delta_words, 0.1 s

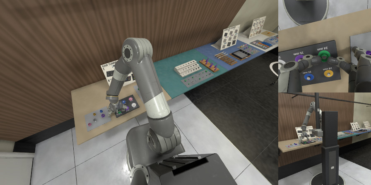R -198 841 370, -1 100 0, -98 -1 -21, 16, tips 0 -22 157, 30 94 176, 0 18 158, -30 95 176. Base. Camera 871, 0 82 57, 100 0 0

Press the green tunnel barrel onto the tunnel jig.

R down 3 away 1 tipaway 0 close 15t500501499i500500500m500499499r500500500 B500500500
